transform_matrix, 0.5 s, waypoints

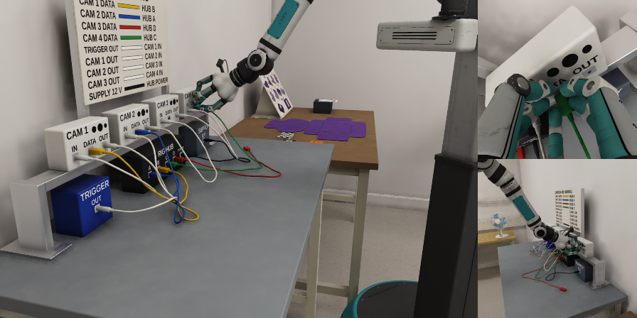R 498 662 182, 59 59 -55, -39 -38 -84, 26, tips 0 -18 145, 18 -5 145, 16 15 146, -15 16 146, -17 -5 145. Base. Camera -789 1200 401, 84 -45 -29, -47 -88 0
matrix: 0.706 -0.389 0.592 0.498 -0.708 -0.384 0.593 0.662 -0.004 -0.837 -0.547 0.182; gripper: 0.026; thumb: 0.000 -0.018 0.145; index: 0.018 -0.005 0.145; middle: 0.016 0.015 0.146; ring: -0.015 0.016 0.146; little: -0.017 -0.005 0.145
base: 0.000 0.000 0.000

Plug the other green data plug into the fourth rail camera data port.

matrix: 0.711 -0.461 0.530 0.489 -0.703 -0.462 0.541 0.653 -0.005 -0.758 -0.653 0.174; gripper: 0.046; thumb: 0.000 -0.030 0.146; index: 0.028 -0.009 0.147; middle: 0.017 0.025 0.146; ring: -0.017 0.025 0.146; little: -0.027 -0.008 0.146
